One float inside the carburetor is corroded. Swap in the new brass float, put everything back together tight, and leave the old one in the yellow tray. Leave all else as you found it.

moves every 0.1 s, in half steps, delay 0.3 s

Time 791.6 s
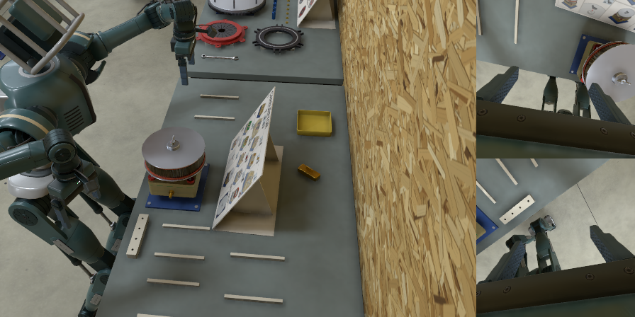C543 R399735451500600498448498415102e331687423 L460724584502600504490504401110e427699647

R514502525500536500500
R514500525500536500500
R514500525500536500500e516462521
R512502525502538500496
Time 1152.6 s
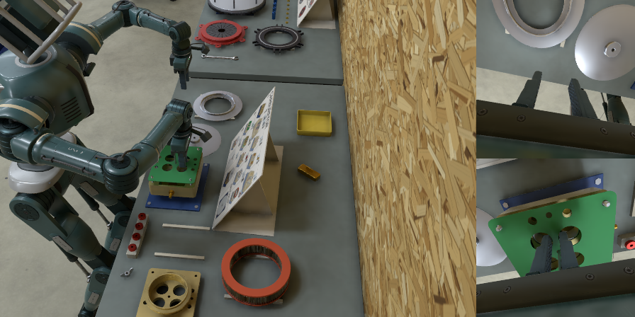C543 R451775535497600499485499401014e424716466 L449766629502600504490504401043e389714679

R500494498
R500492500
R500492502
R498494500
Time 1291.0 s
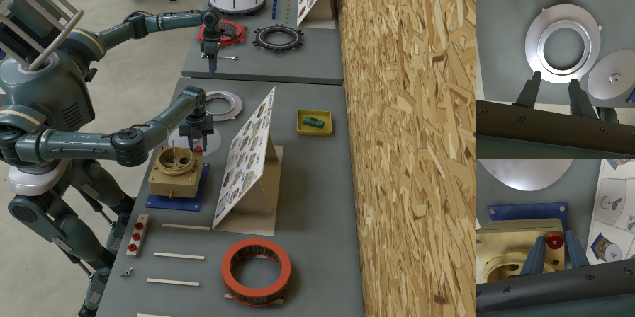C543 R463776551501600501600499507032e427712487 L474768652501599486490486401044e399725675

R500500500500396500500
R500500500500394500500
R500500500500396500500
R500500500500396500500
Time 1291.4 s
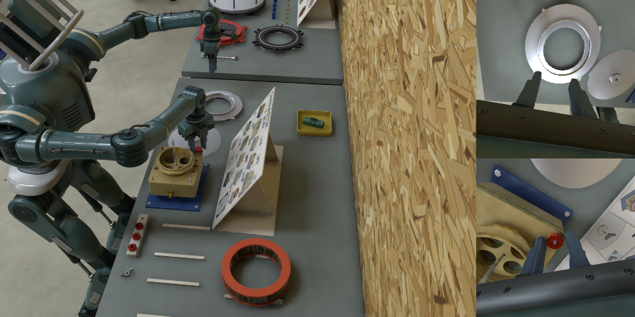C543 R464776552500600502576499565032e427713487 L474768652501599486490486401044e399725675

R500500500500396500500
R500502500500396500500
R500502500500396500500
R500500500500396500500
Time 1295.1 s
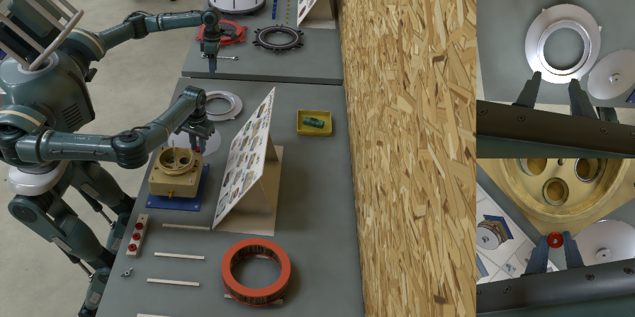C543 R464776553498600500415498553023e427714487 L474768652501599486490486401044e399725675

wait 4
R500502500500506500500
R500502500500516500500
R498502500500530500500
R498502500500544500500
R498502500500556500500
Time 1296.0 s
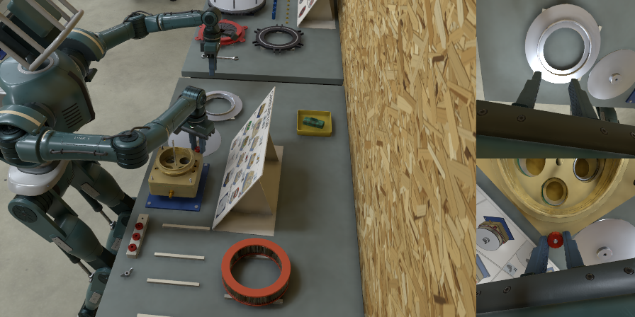C543 R464776553498600500418498557023e427714487 L474768652501599486490486401044e399725675

R500502500500562500500
R498502500500564500500
R498502500500564500500
R498502500500558500500
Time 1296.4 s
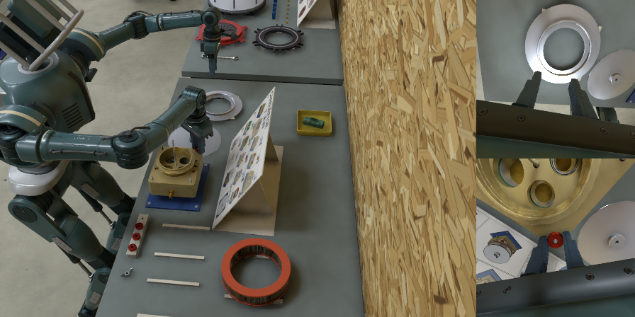C543 R464776553498600500438498579023e427714486 L474768652501599486490486401044e399725675

R498502500500550500500
R498502502500534500500
R498502502500520500500
R498502502500510500500
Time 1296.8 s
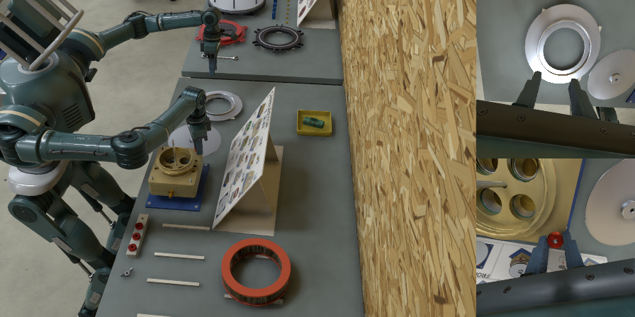C543 R464776552499600501481498598023e427714486 L474768652501599486490486401044e399725675

hold
hold
R498502502500508500500
R498502502500520500500e500492502
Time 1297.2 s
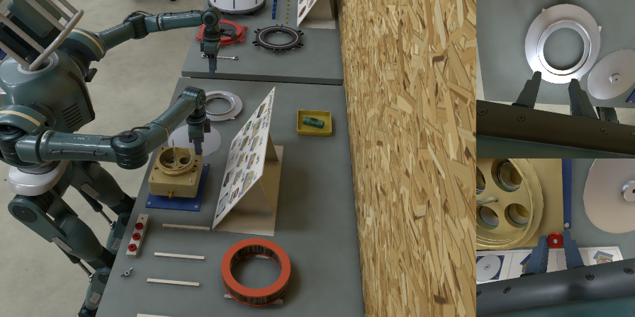C543 R464776552499600501499498600023e427714486 L474768652501599486490486401044e399725675

R498502502500536500500
R498502502500550500500
R498502502500556500500
R498502502500556500500
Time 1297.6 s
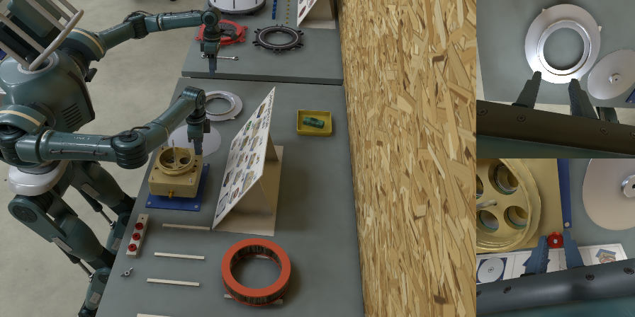C543 R464776552499600502507498600023e427713486 L474768652501599486490486401044e399725675

R498502502500542502500
R498502502500526502500
R498502502500514500500
hold
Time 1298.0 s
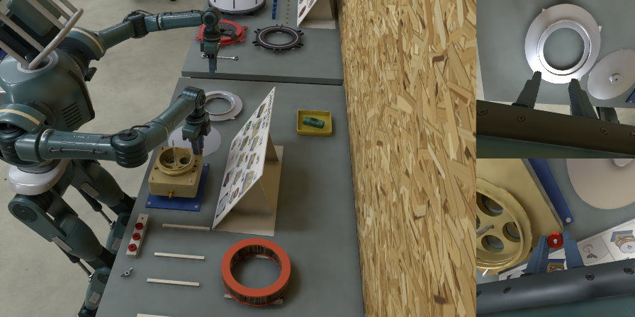C543 R464776552500600502545498589023e427713486 L474768652501599486490486401044e399724675

hold
R498502502500508500500
R498502502500520500500
R498502504500536502500
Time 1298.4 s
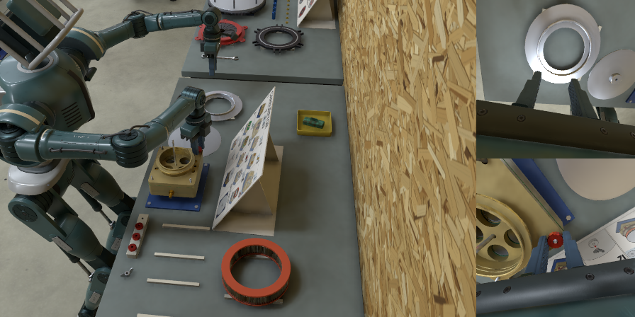C543 R464776551500600502556499583023e427713486 L474768652501599486490486401044e399724675

R498502504500550502500
R498502504500558500500
R498502504500558500500
R500502504500544500500
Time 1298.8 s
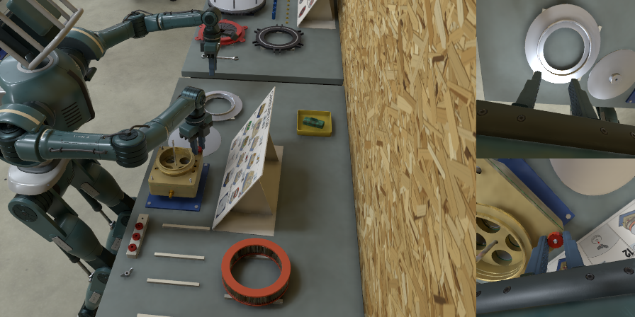C543 R464776551500600501568499573023e427713486 L474768652501599486490486401044e399724675

R500502504502526500500
R500502504502512500500
hold
hold
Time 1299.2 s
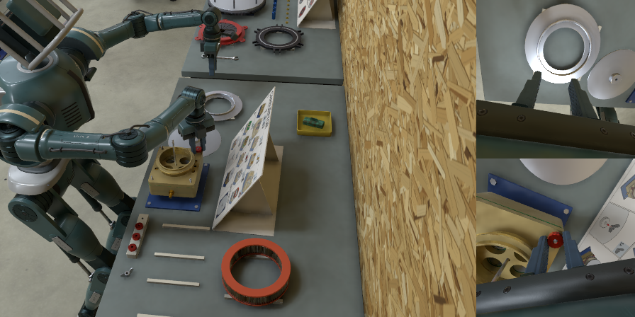C543 R464776551501600501591499542023e427712487 L474768652501599486490486401044e399724675

R500502504502506500500
R500502504502510500500
R500502504502518500500
R500502504502526500500
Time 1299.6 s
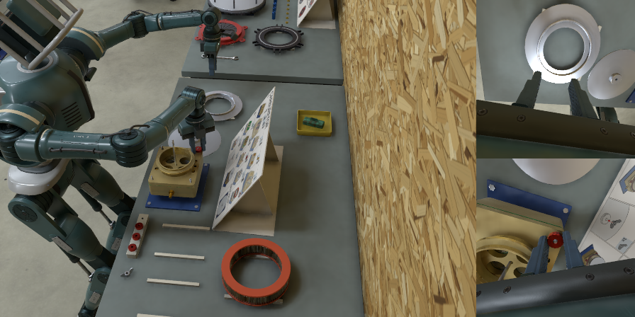C543 R464776551501600501593499537023e427712486 L474768652501599486490486401044e399724675

R500502504500530500500
R500500504500530500500
R500500504502522500500
R500500504502514500500
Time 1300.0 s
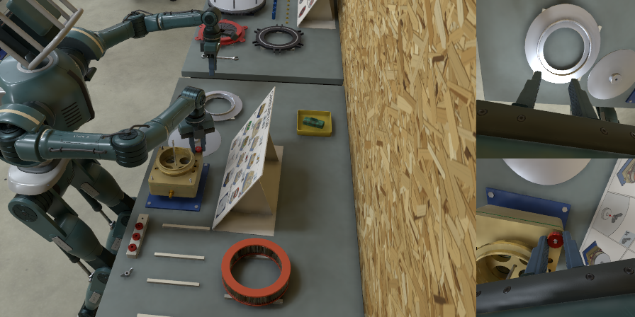C543 R463776551501600501597499525023e427712486 L474768652501599486490486401044e399724675

hold
hold
R500500504502506500500
R500502504502512500500
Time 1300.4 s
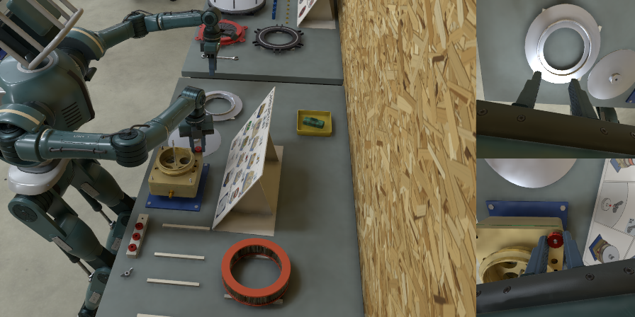C543 R463776551501600501600499509023e427712487 L474768652501599486490486401044e399724675

R500500504502520500500
R500500504502526500500
R500500504502530500500
R500500504502528500500
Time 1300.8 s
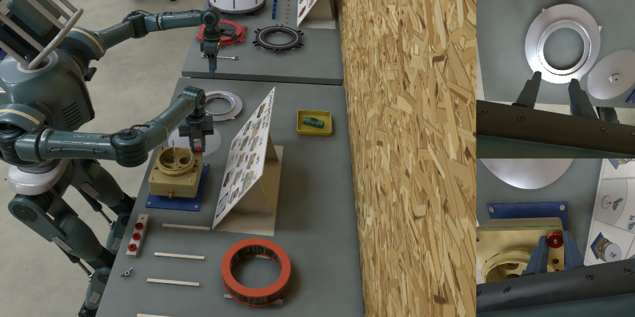C543 R463776551501600501600499504023e427712487 L474768652501599486490486401044e399724675

R500500504500522500500
R500500504500514500500
R500500504502508500500
hold
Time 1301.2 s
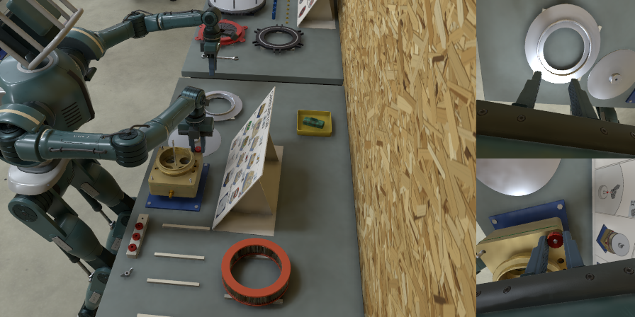C543 R463776551501600500599499484023e427712486 L474768652501599486490486401044e399724675

hold
R500500504502502500515
R500500504502500500509
hold
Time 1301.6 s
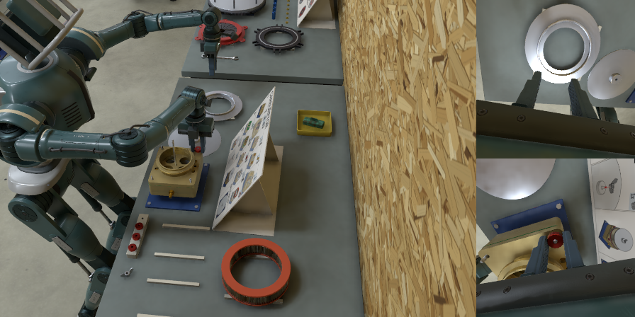C543 R463776551501600500598499478023e427712487 L474768652501599486490486401044e399724675

R500502500500500500500
hold
hold
R500500500500498500500
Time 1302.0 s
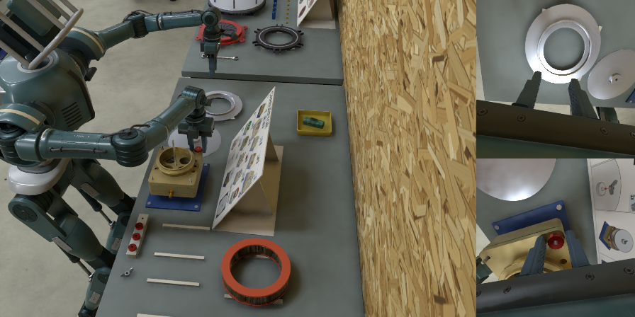C543 R463776551501600501598499478032e427712487 L474768652501599486490486401044e399724675

R500500500500490500500
R500500500500478500500
R500500500500456500500
R500500500500436500500
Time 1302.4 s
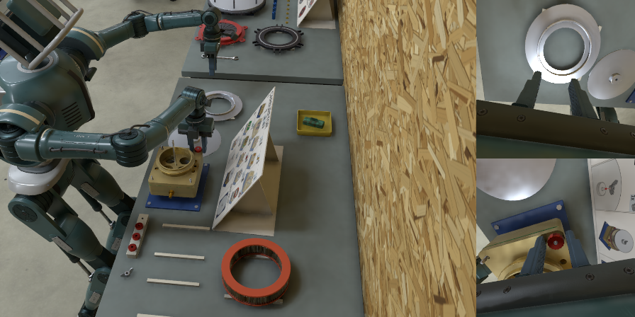C543 R463776551501600501598499479032e427712487 L474768652501599486490486401044e399724675

R500500500500418500500
R500500500500408500500
R500500500500404500500
R500500500500404500500
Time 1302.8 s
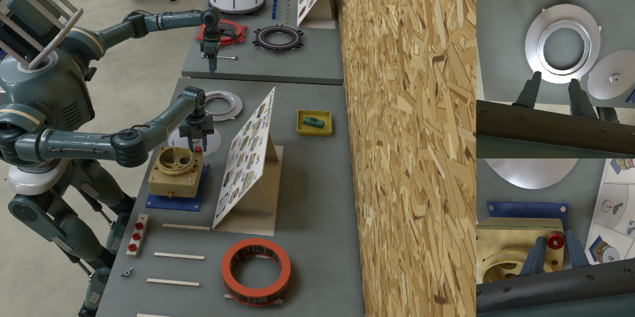C543 R463776551501600501598499518032e427713487 L474768652501599486490486401044e399724675

R502500500500404500500
R502500500500404500500
R500500500500402500500
R500500500500402500500
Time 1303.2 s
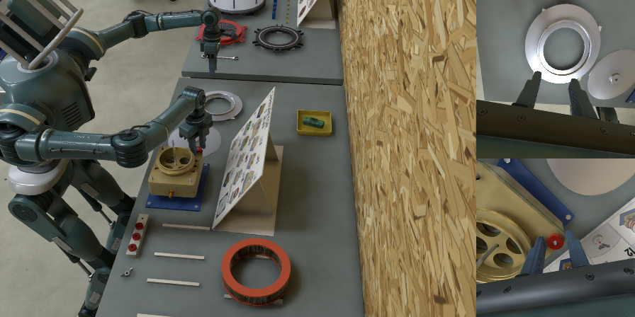C543 R464776552500600502561499579032e427713486 L474768652501599486490486401044e399724675

R500500500500404500500
R500500502500406500500
R500500502500414500500
R500500500502426500500
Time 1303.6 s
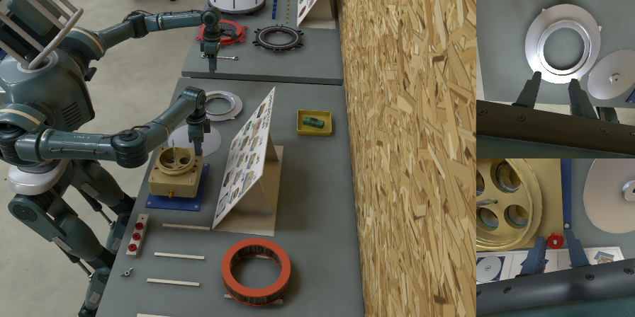C543 R464776552498600501491499600032e427713487 L474768652501599486490486401044e399724675

R500500500502448500500
R500500500500468500500
R500500500500484500500
hold
